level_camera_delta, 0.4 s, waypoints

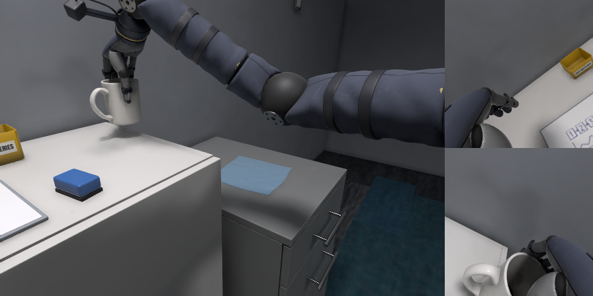R -236 103 617, -9 99 11, -63 -14 76, 71, tips 15 4 125, 21 90 125, 4 91 125, -12 86 122, -28 89 109. L -379 -58 166, 0 100 0, 79 0 -62, 96, tips 15 12 123, 21 -106 124, 4 -106 125, -13 -107 122, -28 -104 102. Camera 388, 0 37 93, 100 1 0

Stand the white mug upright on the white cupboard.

R472520454500500501485t501530497i500487500m500491499r501497500l500500500 L500500501500500500500
